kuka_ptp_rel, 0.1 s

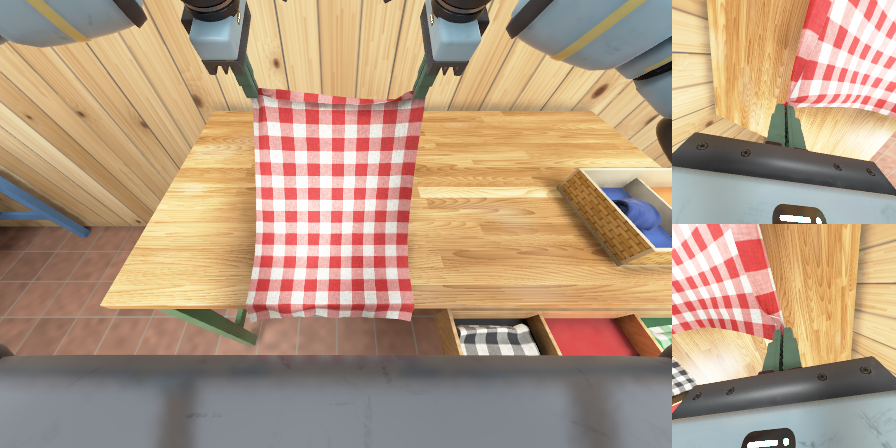R joints 128 26 -71 83 -103 101 -36, 621 -148 1066, 35 0 -94, 94 0 35, 2. L joints 136 28 -84 84 -94 93 -35, 619 150 1067, 34 0 -94, -94 0 -34, 2. Torso joints 360. Base. Head 0 55. Camera 201 0 1250, 57 0 -82, 0 -100 0

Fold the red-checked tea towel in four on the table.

R: PTP_REL {A1 0.02, A2 0.07, A3 0.04, A4 0.19, A5 0.03, A6 0.06, A7 0.11}
R: GRIP(0.0)
L: PTP_REL {A1 0.05, A2 0.07, A3 0.03, A4 0.19, A5 0.02, A6 0.04, A7 0.12}
L: GRIP(0.0)
SET_base({forward 0.3, left 0.0, turn_left 0.00})
